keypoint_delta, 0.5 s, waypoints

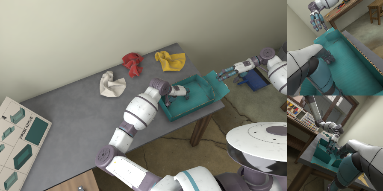R 477 1197 829, -51 85 -12, -82 -53 -21, 119, tips 21 -14 152, 30 130 153, 6 131 155. L 162 1246 711, 1 100 2, -90 2 -43, 110, tips 21 8 153, 30 -122 155, 6 -123 154. Base. Camera 2007, -3 85 52, 100 4 0

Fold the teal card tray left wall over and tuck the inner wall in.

R580549485452495500474457558t500501501i500500500m500500500 L500511501502498498494502494t500498501i500500500m500500501 B500500500
